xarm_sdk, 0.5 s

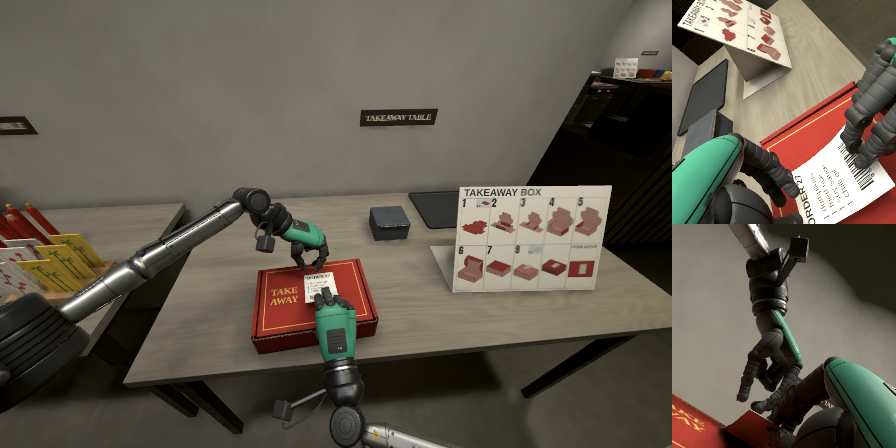R 425 -6 902, 90 8 -43, 43 1 90, 0, tips 15 41 123, 24 51 125, 7 51 125, -10 43 56, -22 41 51. L 512 20 917, -1 3 -100, -18 98 3, 12, tips 15 -33 125, 24 -60 125, 6 -60 125, -10 -40 66, -21 -39 59. Base. Head -5 35. Camera 119 -8 1366, 77 -7 -63, -9 -100 1
right.set_servo_cartesian([425.2, -5.7, 901.7, 115.4, -1.3, 94.4])
right.set_gripper_position(0)
right.move_thumb(15.1, 40.6, 123.4)
right.move_index(23.6, 50.6, 125.4)
right.move_middle(6.7, 51.2, 124.6)
right.move_ring(-9.9, 42.9, 56.2)
right.move_little(-21.7, 41.4, 50.7)
left.set_servo_cartesian([511.9, 20.1, 917.3, 178.3, -0.2, -169.5])
left.set_gripper_position(102)
left.move_thumb(15.0, -33.4, 124.7)
left.move_index(23.7, -60.1, 125.5)
left.move_middle(6.1, -59.9, 125.3)
left.move_ring(-9.8, -40.2, 66.1)
left.move_little(-21.1, -39.0, 59.2)
base.move(0.0, 0.0, 0.0)
head.move(-4.9, 35.1)

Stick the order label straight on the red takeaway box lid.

right.set_servo_cartesian([425.5, -5.7, 896.5, 119.7, -1.2, 94.3])
right.move_thumb(16.2, 54.1, 118.6)
right.move_index(21.6, 41.9, 121.6)
right.move_middle(5.4, 44.3, 120.8)
right.move_ring(-10.0, 43.2, 56.1)
right.move_little(-21.3, 41.4, 50.7)
left.set_servo_cartesian([510.8, -0.7, 910.3, 178.3, -0.2, -169.5])
left.set_gripper_position(98)
left.move_thumb(15.4, -33.4, 124.5)
left.move_index(23.9, -59.6, 125.1)
left.move_middle(6.2, -60.0, 125.4)
left.move_ring(-10.0, -39.8, 66.0)
left.move_little(-20.9, -39.0, 59.2)
base.move(0.1, 0.0, 0.0)
